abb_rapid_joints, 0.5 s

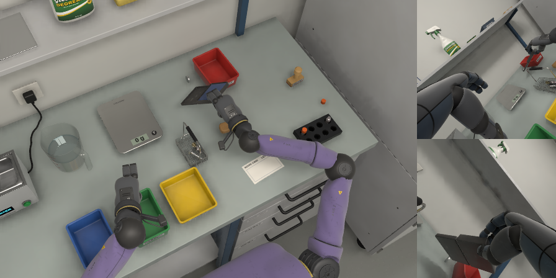R joints 153 41 -108 97 33 -52 74, 777 -215 158, 80 -9 -60, 60 13 79, 10, tips 17 28 105, 26 54 106, 7 54 106. L joints 170 41 -90 96 93 -74 46, 582 151 254, 43 -13 -89, -85 26 -45, 83, tips 16 11 104, 26 -92 107, 7 -92 107. Torso joints 55. Camera 78 245 1393, 41 -26 -87, -49 -87 4
T_ROB_R: MoveAbsJ [152.8,41.2,-108.1,97.0,33.2,-52.5,74.2], vmax, fine, tool0;
T_ROB_R: g_MoveTo 10.0;
T_ROB_R: Set_thumb [16.8,28.4,105.2];
T_ROB_R: Set_index [26.3,54.0,106.4];
T_ROB_R: Set_middle [7.2,54.0,106.4];
T_ROB_L: MoveAbsJ [170.1,40.6,-89.6,95.8,93.3,-74.0,46.2], vmax, fine, tool0;
T_ROB_L: g_MoveTo 82.6;
T_ROB_L: Set_thumb [16.5,11.0,104.1];
T_ROB_L: Set_index [26.3,-92.2,106.8];
T_ROB_L: Set_middle [7.2,-92.2,106.8];
Set_torso [54.8];

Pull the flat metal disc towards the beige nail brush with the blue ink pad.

T_ROB_R: MoveAbsJ [152.2,42.0,-105.5,97.8,34.3,-53.9,71.9], vmax, fine, tool0;
T_ROB_R: g_MoveTo 0.0;
T_ROB_R: Set_thumb [18.4,52.5,95.2];
T_ROB_R: Set_index [26.3,35.9,97.6];
T_ROB_R: Set_middle [7.2,43.2,101.5];
T_ROB_L: MoveAbsJ [170.1,40.7,-89.6,95.9,93.3,-74.0,46.2], vmax, fine, tool0;
T_ROB_L: Set_thumb [16.5,11.1,104.5];
T_ROB_L: Set_index [26.3,-92.4,106.7];
T_ROB_L: Set_middle [7.2,-92.4,106.7];
